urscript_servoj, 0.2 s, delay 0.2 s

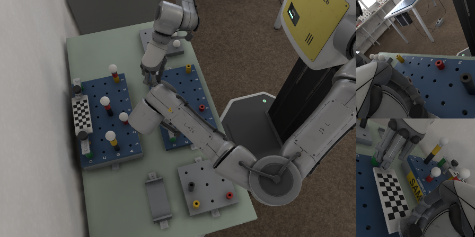R joints 47 49 -63 124 39 -63 40, 570 -85 83, 1 -1 -100, 73 68 0, 28, tips 15 26 134, 25 69 135, 7 73 135, -11 43 71. L joints 64 45 -64 97 110 -74 -68, 571 94 84, 0 0 -100, 57 82 0, 22, tips 15 -31 133, 26 -69 135, 7 -70 135, -11 -44 67. Torso joints 729. Base. Camera 656 526 946, -12 -44 -89, -96 26 0
servoj([0.8156, 0.8590, -1.1004, 2.1562, 0.6867, -1.0945, 0.7040]) # right
rq_move(185) # right
set_thumb([0.015, 0.026, 0.134]) # right
set_index([0.025, 0.069, 0.135]) # right
set_middle([0.007, 0.073, 0.135]) # right
set_ring([-0.011, 0.043, 0.071]) # right
servoj([1.1085, 0.7778, -1.1096, 1.6846, 1.9129, -1.2972, -1.1858]) # left
rq_move(201) # left
set_thumb([0.015, -0.031, 0.133]) # left
set_index([0.026, -0.069, 0.135]) # left
set_middle([0.007, -0.070, 0.135]) # left
set_ring([-0.011, -0.044, 0.067]) # left
set_torso([0.729])
set_base([0.000, 0.000, 0.0000])

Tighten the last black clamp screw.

servoj([0.8164, 0.8646, -1.0977, 2.1531, 0.7023, -1.0819, 0.6896]) # right
rq_move(233) # right
set_thumb([0.016, 0.040, 0.131]) # right
set_index([0.025, 0.063, 0.133]) # right
set_middle([0.007, 0.066, 0.133]) # right
set_ring([-0.011, 0.043, 0.068]) # right
servoj([1.1087, 0.7903, -1.1179, 1.6957, 1.9168, -1.2692, -1.1808]) # left
rq_move(238) # left
set_thumb([0.016, -0.048, 0.128]) # left
set_index([0.024, -0.059, 0.132]) # left
set_middle([0.006, -0.060, 0.131]) # left
set_ring([-0.011, -0.045, 0.063]) # left
set_base([0.000, 0.000, -0.0001])
